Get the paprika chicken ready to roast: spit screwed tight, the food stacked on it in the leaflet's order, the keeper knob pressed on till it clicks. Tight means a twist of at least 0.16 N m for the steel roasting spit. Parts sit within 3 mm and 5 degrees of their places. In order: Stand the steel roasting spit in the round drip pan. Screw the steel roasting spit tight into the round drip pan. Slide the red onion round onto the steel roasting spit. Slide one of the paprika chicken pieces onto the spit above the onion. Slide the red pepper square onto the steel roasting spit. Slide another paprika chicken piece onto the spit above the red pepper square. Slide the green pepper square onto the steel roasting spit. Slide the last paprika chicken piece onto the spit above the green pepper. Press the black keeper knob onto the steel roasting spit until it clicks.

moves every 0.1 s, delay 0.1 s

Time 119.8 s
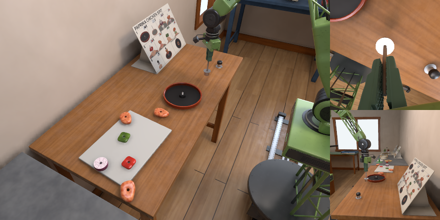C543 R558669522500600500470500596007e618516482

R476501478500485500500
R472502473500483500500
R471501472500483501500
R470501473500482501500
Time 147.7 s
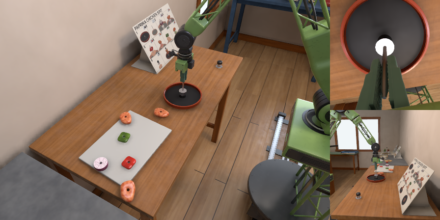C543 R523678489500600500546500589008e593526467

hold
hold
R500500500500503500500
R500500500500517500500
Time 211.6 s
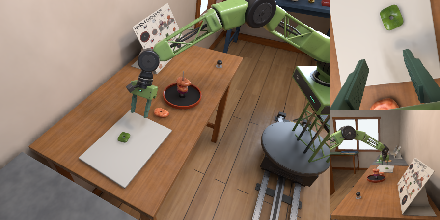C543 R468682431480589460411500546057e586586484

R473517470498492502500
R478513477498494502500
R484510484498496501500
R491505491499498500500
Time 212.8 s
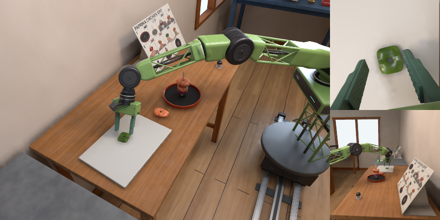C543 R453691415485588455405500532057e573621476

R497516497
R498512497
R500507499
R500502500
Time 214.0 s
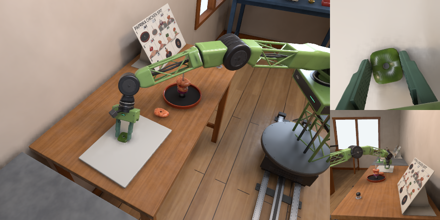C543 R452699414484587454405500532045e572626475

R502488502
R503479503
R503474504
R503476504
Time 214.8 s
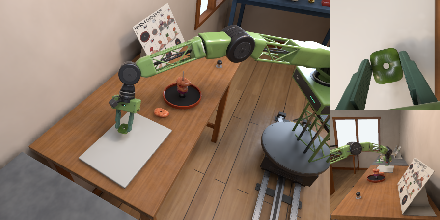C543 R454686416484587454405500532045e574617477

hold
R505497505500501500500
R510494511500502500500
R517488519500504500500
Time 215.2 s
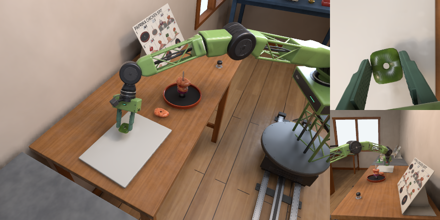C543 R455686417484587454406500533045e575614477

R523488526500506500500
R529483532501507500500
R532481535501508499500
R533482535501508499500
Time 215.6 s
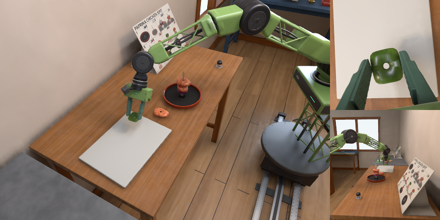C543 R466679429479587456409499542045e584590484

R533481536501508500500
R533481536500508499500
R533482537500508499500
R533482536501508499500
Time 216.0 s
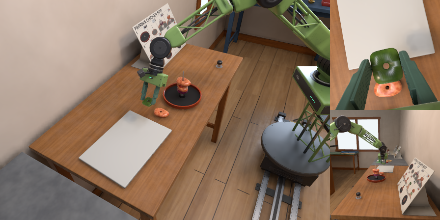C543 R481671446473587459416500554045e597566492

R533481536501508499500
R533482537500508499500
R533482537500508500500
R532483535501507500500
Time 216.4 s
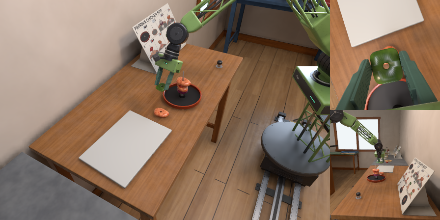C543 R496663462468587462423500564045e611549501

R531486534501506499500
R529490532500505499500
R528492531500503499500
R526496528500502499500
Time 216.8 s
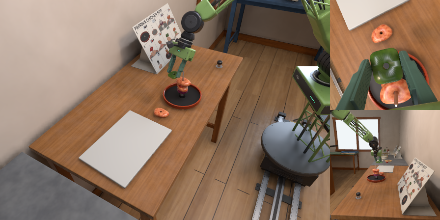C543 R509657477465587465429500571045e624536509

R524500526
R518501519
R511500512
R506500506
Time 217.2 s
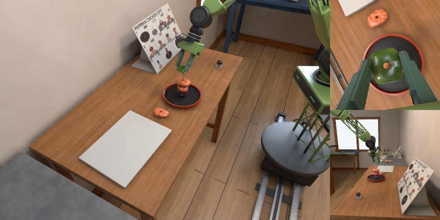C543 R519657487465587466430500572045e631530515

hold
R500501500
hold
hold
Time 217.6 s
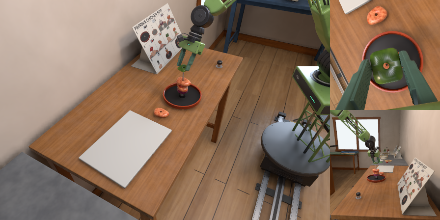C543 R520657488465587466430500572045e632529515

R501502500
R501505500
R501509499
R500513499
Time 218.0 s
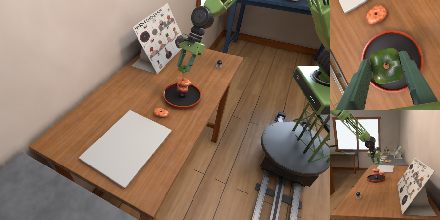C543 R520659488465587466430500572045e632530515

R500519500501500501500
R500525501
R500526500
R500524500
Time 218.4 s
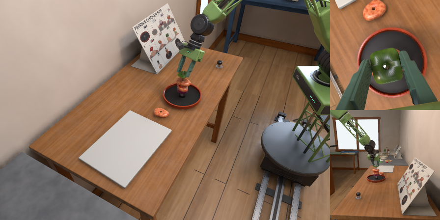C543 R520668488465587467430499572045e628533515

R501515500
R500507501500500500514
R500503500500500499513
hold
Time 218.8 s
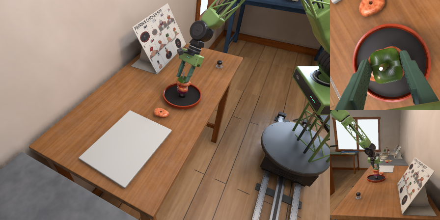C543 R520674488465587467430499572051e624536515

R500500500
hold
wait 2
R501495501
R503488502
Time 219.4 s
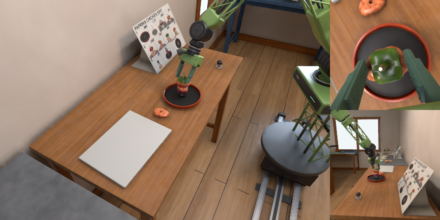C543 R520674488465588467430500572058e623536515

R503480502
R501476501500501500535
R496481495500502500500
R490491487500502500500
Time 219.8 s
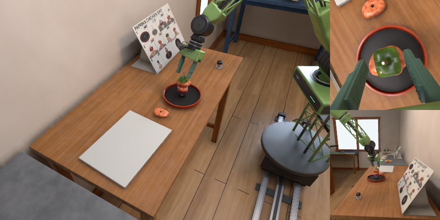C543 R521666488465588467431500572059e628532515

R482506479500503500500
R476514473500504500500
R473522469501504499500
R472525468501504499500
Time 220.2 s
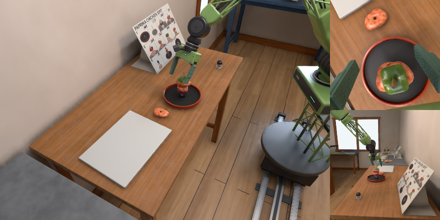C543 R514667480464588469434500575093e624536510

R472527468500505500500
R472529470500505500500
R474529471500504500500
R477527475500503500500
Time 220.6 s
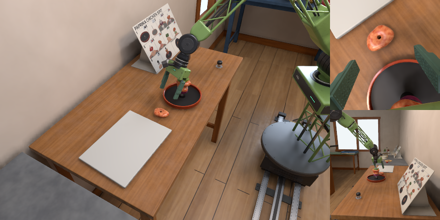C543 R501679466463589472439500580093e612548500

R484520482500502500500
R490513489500502501500
R496505495
hold
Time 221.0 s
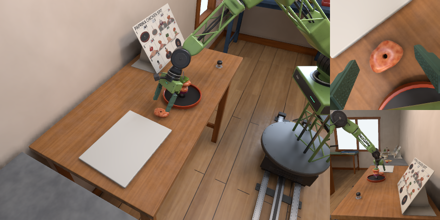C543 R494688458462589474443500582093e604558494

R500500500
hold
R500501500
R500504499500499500500
R498509498500498499500
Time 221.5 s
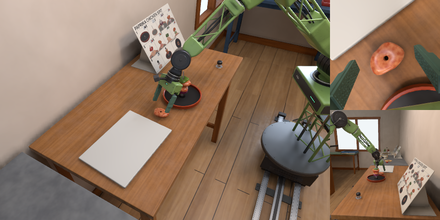C543 R493689457462589474443500582093e604558493

R497516497500498499500
R497521497500498500500
R497519497
R498516498
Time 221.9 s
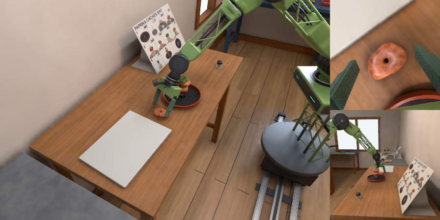C543 R492695456463589473440500580093e600562492

R499510499
R500504500
R500501500
hold
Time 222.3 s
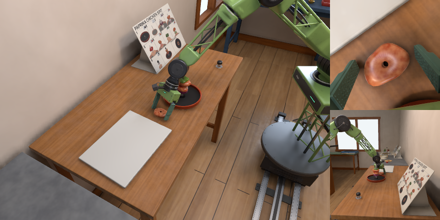C543 R492700455463589472440500580093e598565492

R500500500500500500477
hold
hold
hold
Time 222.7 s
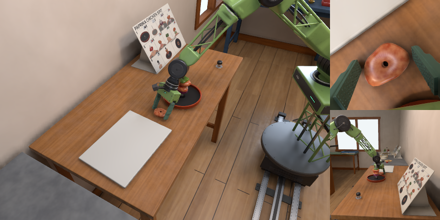C543 R492700455463589472440500580079e598565492

hold
hold
R500499500
R501494501500500500497
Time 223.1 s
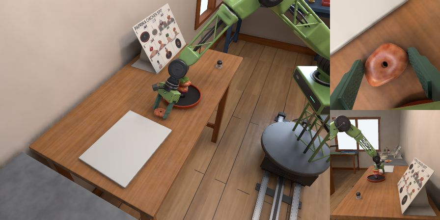C543 R492700455463589472440500580072e598565492

R502488502
R503479503
R503474504
R503477504
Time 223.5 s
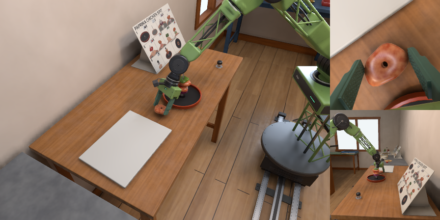C543 R493693456463589472440500580072e601562493

R502485502
R501493501
hold
hold
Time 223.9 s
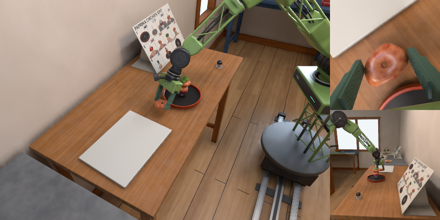C543 R494687457463589472440500580072e604558494

hold
R502493503500499500500
R506485507
R512472514500499500500
R516462519500498499500
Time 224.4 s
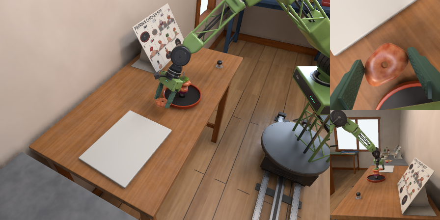C543 R495684459463589472439500580072e606555495

R518456522500497499500
R519456523500497500500
R521460524500497500500
R522464526
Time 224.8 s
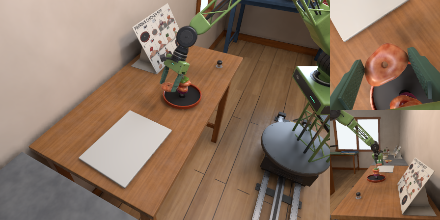C543 R502666468465589471437500577072e617542502

R522476526500498499500
R522486527
R522496527
R522501525
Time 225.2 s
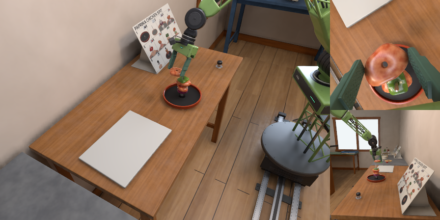C543 R512655480466589470434500575072e628532510

R516503519
R510503512
hold
R501500502
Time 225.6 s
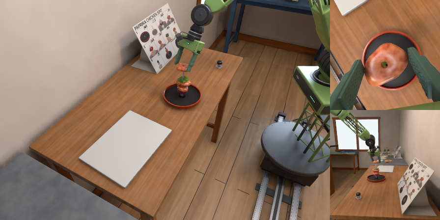C543 R520656488466589470434501575072e633529515

R500500500
hold
hold
R500504500
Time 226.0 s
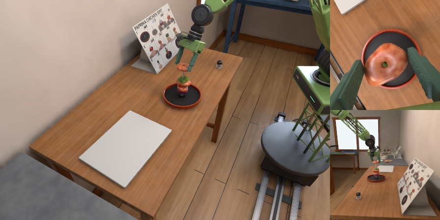C543 R520656489466589470434501575072e633529515

R500509500500500501500
R500515500
R501520500
R500525500
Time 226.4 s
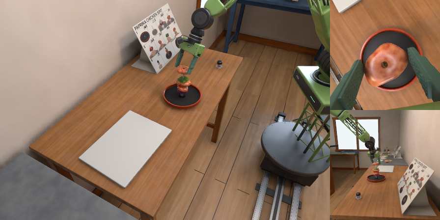C543 R520661489465589470434500575072e631530515

R500526500
R500518500
R500509500501500500516
hold
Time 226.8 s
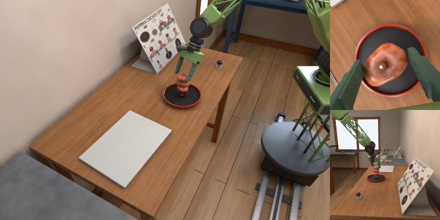C543 R520670488465589470434500575072e626534514

hold
R500500501
hold
R500500500
hold
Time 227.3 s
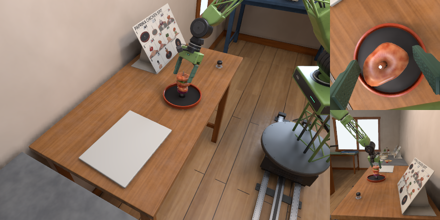C543 R520670489465589470434499575088e626534514

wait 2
R504498504
R509495508
R517490515
R524487521
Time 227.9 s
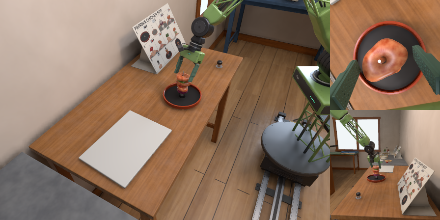C543 R522669490465589470434499575088e627533515

R528487526500501500500
R529490530500503500460
R530496532500504499500
R530501534500506499500
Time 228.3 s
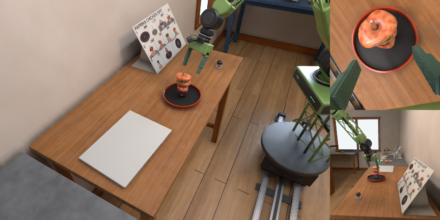C543 R534664501464589471436499577084e638525521

R530505537500508499500
R530509539500509499500
R530511539500509499500
R530513539501509499500
